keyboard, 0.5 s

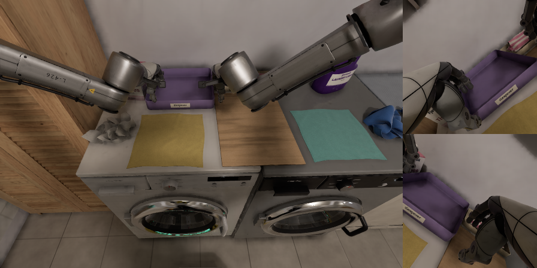R 61 426 576, 0 97 25, -9 -25 96, 59, tips 12 13 134, 25 88 136, 6 89 135, -12 89 131. L -158 426 577, 1 97 26, -10 25 -96, 59, tips 12 -13 134, 25 -88 135, 6 -89 135, -11 -89 131. Base. Head 0 49. Camera 553, 0 76 66, 100 0 0

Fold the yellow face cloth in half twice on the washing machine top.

R> a51 f19 s68 k5 x2 thumb 0 1 0 index 0 -1 0 middle 0 -1 0 ring 0 -1 0 L> a38 f16 s70 k5 x2 thumb 0 -1 0 index 0 1 0 middle 0 1 0 ring 0 1 0
